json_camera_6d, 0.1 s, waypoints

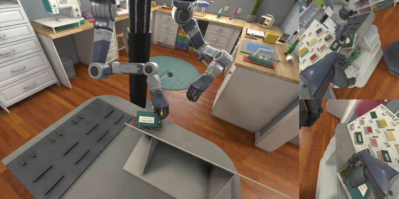R 59 71 727, -7 72 69, 46 63 -62, 40, tips 15 19 125, 24 74 125, 6 74 125, -10 41 65, -22 40 59. L 246 -21 767, -7 73 68, 83 -34 45, 41, tips 15 -19 124, 21 -75 125, 4 -74 125, -12 -75 121, -28 -76 109. Base. Camera 597, 7 -72 -69
{"right": {"position": [0.059, 0.071, 0.727], "rotation": [0.886, -0.274, 0.374, 0.458, 0.634, -0.623], "gripper": 0.040, "thumb": [0.015, 0.019, 0.125], "index": [0.024, 0.074, 0.125], "middle": [0.006, 0.074, 0.125], "ring": [-0.010, 0.041, 0.065], "little": [-0.022, 0.040, 0.059]}, "left": {"position": [0.246, -0.021, 0.767], "rotation": [-0.559, -0.597, 0.575, 0.826, -0.341, 0.449], "gripper": 0.041, "thumb": [0.015, -0.019, 0.124], "index": [0.021, -0.075, 0.125], "middle": [0.004, -0.074, 0.125], "ring": [-0.012, -0.075, 0.121], "little": [-0.028, -0.076, 0.109]}, "base": [0.000, 0.000, 0.000]}

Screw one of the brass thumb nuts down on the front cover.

{"right": {"position": [0.051, 0.054, 0.707], "rotation": [0.882, -0.277, 0.382, 0.467, 0.631, -0.620], "gripper": 0.040, "thumb": [0.015, 0.019, 0.125], "index": [0.024, 0.074, 0.125], "middle": [0.007, 0.074, 0.125], "ring": [-0.010, 0.041, 0.066], "little": [-0.021, 0.040, 0.059]}, "left": {"position": [0.246, -0.021, 0.766], "rotation": [-0.559, -0.597, 0.575, 0.826, -0.342, 0.448], "gripper": 0.040, "thumb": [0.015, -0.019, 0.124], "index": [0.021, -0.074, 0.125], "middle": [0.004, -0.074, 0.125], "ring": [-0.012, -0.075, 0.121], "little": [-0.028, -0.076, 0.109]}, "base": [0.000, 0.000, 0.000]}
